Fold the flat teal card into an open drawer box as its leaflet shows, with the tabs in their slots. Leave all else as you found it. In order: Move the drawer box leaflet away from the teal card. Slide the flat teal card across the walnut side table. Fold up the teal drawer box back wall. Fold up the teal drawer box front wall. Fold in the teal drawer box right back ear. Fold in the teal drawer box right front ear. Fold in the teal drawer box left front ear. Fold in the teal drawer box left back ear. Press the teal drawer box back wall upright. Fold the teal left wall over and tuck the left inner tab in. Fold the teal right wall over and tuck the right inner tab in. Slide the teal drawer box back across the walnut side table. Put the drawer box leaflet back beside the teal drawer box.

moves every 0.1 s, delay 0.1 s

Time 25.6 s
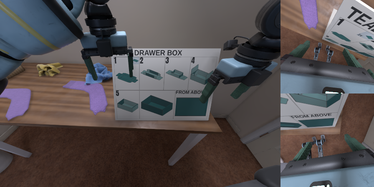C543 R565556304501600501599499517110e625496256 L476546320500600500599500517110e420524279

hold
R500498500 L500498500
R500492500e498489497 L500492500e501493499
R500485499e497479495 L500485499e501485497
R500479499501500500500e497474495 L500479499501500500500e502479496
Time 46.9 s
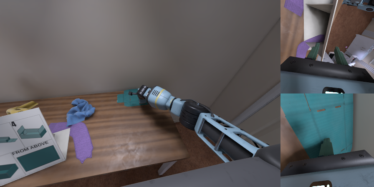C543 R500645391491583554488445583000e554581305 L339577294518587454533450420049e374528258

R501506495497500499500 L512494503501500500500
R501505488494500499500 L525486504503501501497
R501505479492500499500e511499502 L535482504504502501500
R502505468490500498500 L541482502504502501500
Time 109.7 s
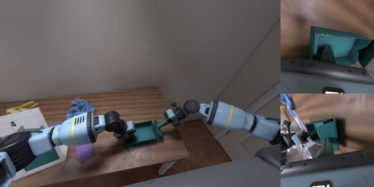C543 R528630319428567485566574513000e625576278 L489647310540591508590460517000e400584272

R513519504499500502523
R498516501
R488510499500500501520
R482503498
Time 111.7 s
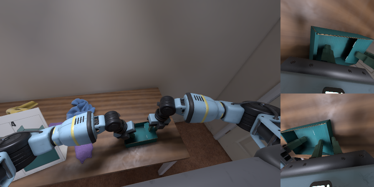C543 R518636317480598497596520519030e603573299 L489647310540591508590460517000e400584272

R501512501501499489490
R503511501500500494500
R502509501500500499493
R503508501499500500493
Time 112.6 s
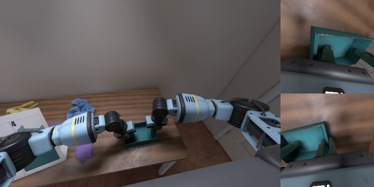C543 R520638317497600500598503520012e597573302 L489647310540591508590459517000e400584272

R501499501
R502494501
R502493501
R501496500499500500495
hold
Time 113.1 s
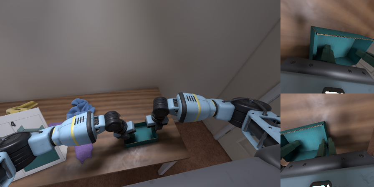C543 R521637317496600500598504520007e598572302 L489646310540591508590460517000e400584272

hold
hold
hold
R500500501500499496500
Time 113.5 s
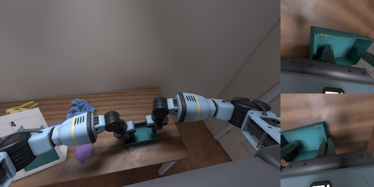C543 R521637317497600500598503520006e597572302 L489646310540591508590460517000e400584272

R500503501501499493500
R500506501501500495490
R500509500
R500512500
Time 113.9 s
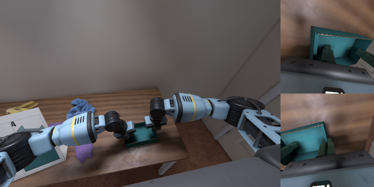C543 R521638317504600501598496520006e594572303 L489647310540591508590460517000e400584272

R500514500e497503500
R500515500
R500514500500500500514
R500508500499499502512
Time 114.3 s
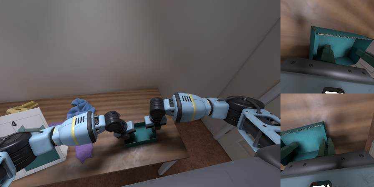C543 R521638318503600501598496520006e594572304 L489647311540591508590460517000e400584272

R500498501499499504510
R499478502499500509500
R499473501498500512482
R500481501497500513500
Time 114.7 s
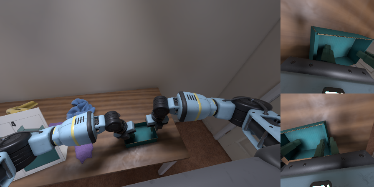C543 R521634317494600499598506520020e598571302 L489647310540591508590459517000e400584272

R499493501497500513500
R499502501498501508500
R499507501499500503500
R500511501
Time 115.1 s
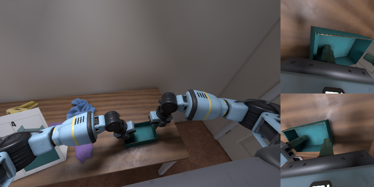C543 R520631317480598496596521519000e605571298 L489647310540591508590460517000e400584272

R500513501
R501510501
R501508501
R500498501499501501500
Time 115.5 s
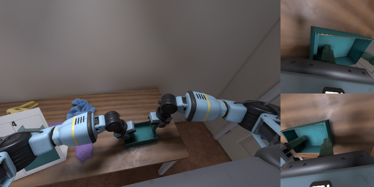C543 R520633317479598496596522520000e605572298 L489647311540591508590459517000e400584272

R497489501499501503500e503493501
R483492499499500504500
R473502497499500504500
R479507498499500503500
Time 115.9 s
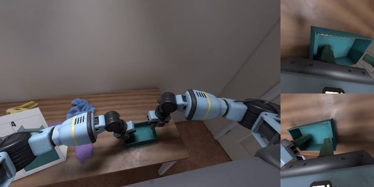C543 R515630316475597495595526520000e604571299 L489647310540592508590460517000e400584272

hold
hold
hold
L497502498
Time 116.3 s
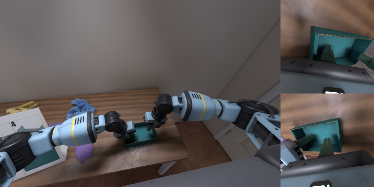C543 R512631316473596495594528519000e601573300 L489647310540591508590460517000e400584272

L496490498499499502500
L496478498500498501500
L496469498
L490462495499499503500e490477505
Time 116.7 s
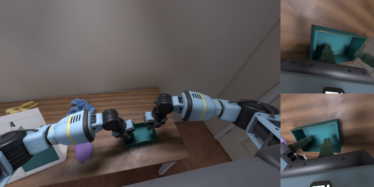C543 R512631316473596495594528519000e601573299 L488640309538592508590461519000e398582271

R497502500501500499500 L485455493498501505514e489470507
R485509499506501495500 L483451494498505504507e486469503
R473517496512501492500 L480451495498510501509e484472498
R471526496516502495500 L477451497499513499500e482473495
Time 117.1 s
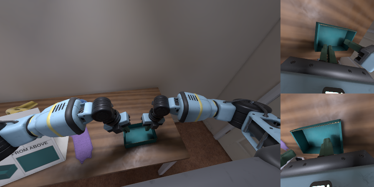C543 R507634315477597501595522520000e598574301 L481620307534594505593466515004e393571273

R478531496516502500500 L474454497499513498503
R489527497516501503500 L473455497498512498500
R497518500515501504500 L470457498498513499503
R499510506509501502500 L466460499499513499500
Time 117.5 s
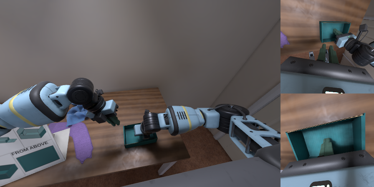C543 R500645314478594525596517522000e588581301 L470600306537593497593463499014e385560270

R498506514 L463462500499513499504
R496506525500500500500e495496504 L460466501498512499500
R495507534e493494506 L458468501498512499504
R496507536e491495505 L456471501499513499500
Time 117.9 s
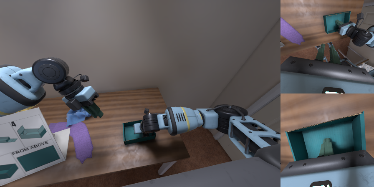C543 R498645322476592530596518523000e588582302 L454584306537592489590462482022e378553264

R497506536e491497504 L453473501499513498504
R496507537e488498505 L452476501499512498500
R496507537e488498505 L451480501499512499503
R496507536e486498504 L451482501499512500500e492485488
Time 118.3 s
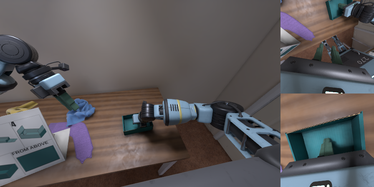C543 R496644336476593529596517523000e584579304 L433572305537591481584459465029e372548257

R495507536501501500500e484499504 L450485501499512500504e492477487
R495507538e483499504 L448488501498512499500e493476486
R496507536 L448491500499512499504e494477487
R497507535 L449493500499512499500e497479491
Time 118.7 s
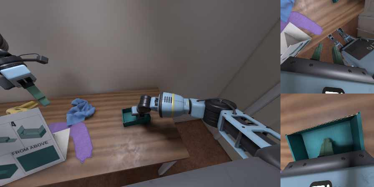C543 R493644350476592530596518523000e577578306 L411566305534590473576456452037e368540252

R497507534 L451496500499512499503e499481494
R496507535 L451498500499512499500e501473494
R497506533 L448502499499512500504
R498497524e486500500 L447503498500512500500e506472497
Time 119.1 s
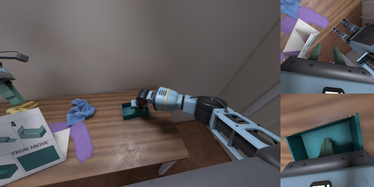C543 R491645364476593530596517523000e569576308 L389564304531589466565454440044e367530248

R500484511e499492503 L447507497500513500504e509475502
R503467499e514482506 L448508495500513500500e510482506
R507456490e522478506 L449510493500512500500e510491512
R506469490 L449514492499512500500e509500516
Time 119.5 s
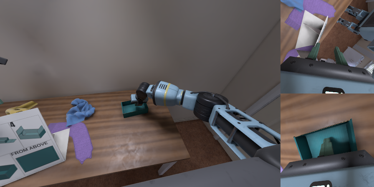C543 R492635366476592530596517522000e568572309 L367566301526588460552452429048e371520247

R503488497 L450517492499513500500e509506517
R500500500 L451523492499513500500e508514520
L453524491499513500505e508522521
L469517493499509500500
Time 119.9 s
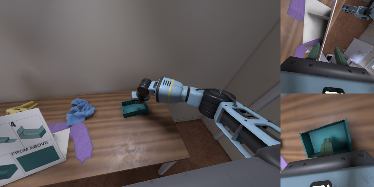C543 R493629365476592530596517522000e572568309 L345574297520587455537450422049e374523255

L488507497500504501497
hold
hold
L500503501
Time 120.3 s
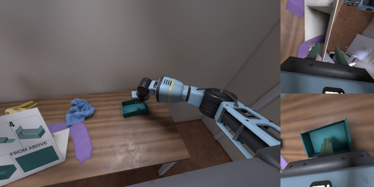C543 R493628364476592530596517522000e572568310 L340575295517587454533451419050e375526258

hold
hold
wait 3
R500500499
R500500498
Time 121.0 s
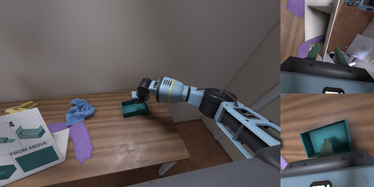C543 R493628364476592530596517522000e572568309 L340576295517587454533451420050e375527258

R500500499
hold
hold
R514486493498500499514 L499507495
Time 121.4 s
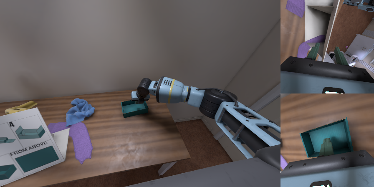C543 R493628364476592530596517522000e572568309 L340576295517587454533451420050e375527258

R528471487497499499520 L499514489500499500494e487501482
R536466484497499499500 L502519485e482505476
R537469482496500499515 L504522486500500500480e482509475
R538472482495500499500 L504519490e487508482
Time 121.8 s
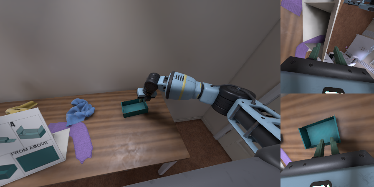C543 R505618359477594526596517522027e583564309 L340583291517587454533451420037e370529252

R540477481495499498510 L503514494500500500470
R542476481495499498500 L502505498
R543478480495500499510
R543480480495500499500
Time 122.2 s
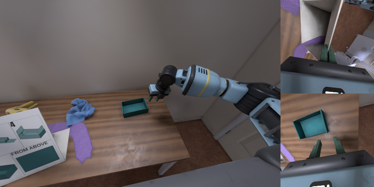C543 R522607351479596520596516522047e599558304 L341588288517587454533451420003e367530246

R543482480496500498510e535487479
R543483479496499498500e534487477
R544485479495499499510e534489474
R545487479495500499500
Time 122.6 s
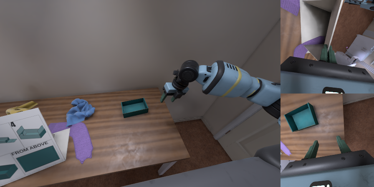C543 R541600342481597514596516521067e615553295 L341588289517587453533451420003e367530246

R545487479496500499510
R545488478495500498500
R545489478495500498510
R545490479496499499500
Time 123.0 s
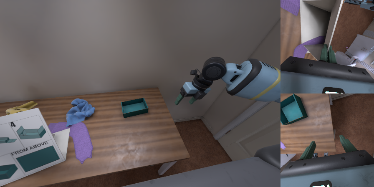C543 R560595333483598508597515520087e628550282 L341588289517587454533451420003e367530246

R545492479496499499510
R545493478495500498500
R545493478495500498510
R545494479496500499500
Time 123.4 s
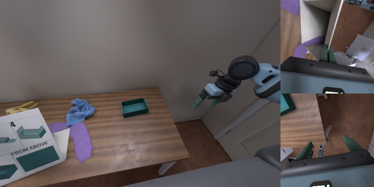C543 R580591323485599502597515520107e638547267 L341588288517587454533451420003e367530246

R542495480496500499500
R526497487
hold
hold
